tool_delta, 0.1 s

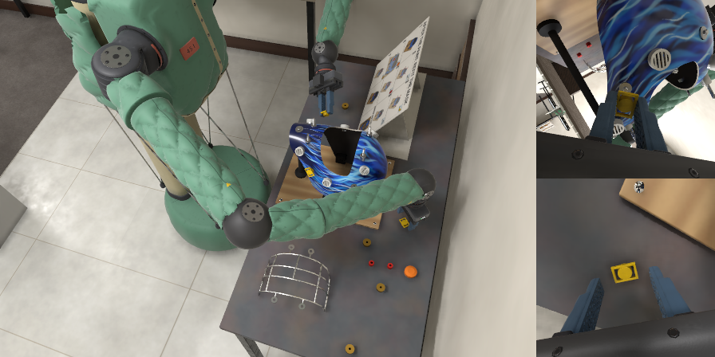R 305 1287 628, 0 100 0, -36 0 93, 54. L 77 1126 943, -4 30 -95, 71 -66 -24, 21. Base. Camera 2044, -8 85 53, 100 10 0

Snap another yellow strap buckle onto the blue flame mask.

R500499500500500500500 L500500501500500500479 B500500500
